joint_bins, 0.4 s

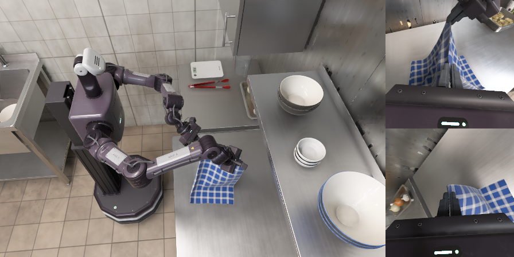R joints 113 47 -101 63 -66 14 -34, 709 -336 1079, 53 22 -82, -43 -76 -49, 2. L joints 78 -6 -62 83 -63 -52 -66, 556 -239 1079, 67 -49 -56, -55 -83 6, 3. Torso joints 669. Camera 463 -913 2172, 3 59 -81, 100 -8 -2

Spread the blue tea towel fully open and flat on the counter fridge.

137 124 143 124 138 123 168 9 156 141 153 107 107 170 81 0 127
